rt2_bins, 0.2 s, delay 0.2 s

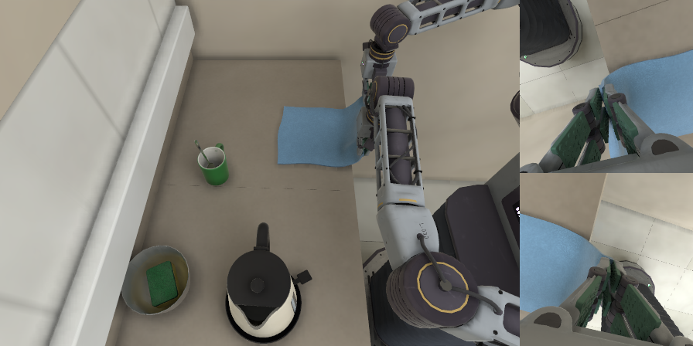R 355 -482 105, -1 0 -100, -100 0 1, 3. L 384 -299 89, 1 -15 -99, 100 -1 2, 6. Camera 603 253 810, 8 -53 -85, -100 -7 -5

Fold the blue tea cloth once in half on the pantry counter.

0 148 128 137 128 130 127 255 143 128 136 122 126 126 238
